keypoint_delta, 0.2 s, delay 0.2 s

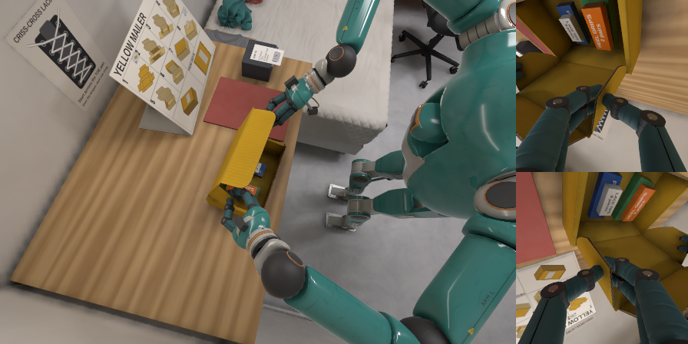R 45 564 366, -74 60 -32, 7 -39 -92, 0, tips 0 -6 143, 12 6 147, -12 9 147. L -35 558 132, -41 61 67, -62 35 -70, 0, tips 0 8 143, 12 -5 146, -12 -8 147. Base. Camera 741, 5 94 34, 100 -5 0

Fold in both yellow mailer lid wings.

R535543481470462512472464512t500520489i500482490m500475486 L545540503470467505469467506t500481489i500516492m500525485 B500500500
